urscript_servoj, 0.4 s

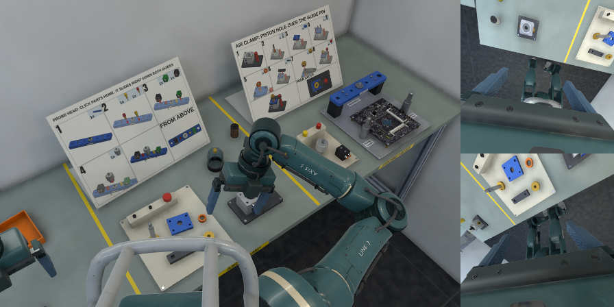R joints 41 75 -17 119 -71 103 -117, 345 -307 1067, -1 36 -93, -34 -88 -34, 110. L joints 125 39 -87 108 -56 104 -106, 354 137 1201, 0 0 -100, 0 -100 0, 110. Torso joints 404. Base. Camera -74 -2 1860, 54 -37 -76, -57 -82 0
servoj([0.7081, 1.3066, -0.3045, 2.0725, -1.2342, 1.8051, -2.0455]) # right
rq_move(0) # right
servoj([2.1803, 0.6840, -1.5244, 1.8814, -0.9745, 1.8178, -1.8548]) # left
rq_move(0) # left
set_torso([0.404])
set_base([0.000, 0.000, 0.0000])

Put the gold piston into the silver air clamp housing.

servoj([1.0412, 1.1236, -0.6372, 2.0473, -1.2524, 1.8052, -1.8811]) # right
servoj([2.1811, 0.6838, -1.5237, 1.8807, -0.9736, 1.8184, -1.8553]) # left
